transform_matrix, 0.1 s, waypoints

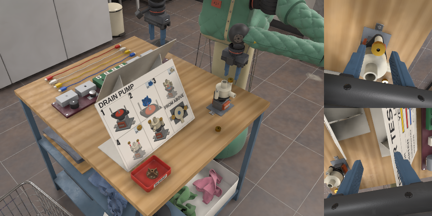R 734 -38 331, 0 0 -100, -18 -98 0, 55. L 561 259 161, -1 0 -100, 10 99 0, 42. Base. Camera 1681 645 948, -62 -43 -65, -57 82 0
right matrix: 0.984 -0.176 -0.003 0.734 -0.176 -0.984 0.000 -0.038 -0.003 0.000 -1.000 0.331; gripper: 0.055
left matrix: -0.995 0.100 -0.006 0.561 0.100 0.995 -0.003 0.259 0.006 -0.003 -1.000 0.161; gripper: 0.042
base: 0.000 0.000 0.000

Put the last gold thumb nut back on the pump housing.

right matrix: 0.986 -0.168 -0.004 0.734 -0.168 -0.986 0.001 -0.039 -0.004 0.000 -1.000 0.330
left matrix: -0.995 0.102 -0.006 0.561 0.102 0.995 -0.001 0.259 0.006 -0.001 -1.000 0.171
base: 0.000 0.000 0.001
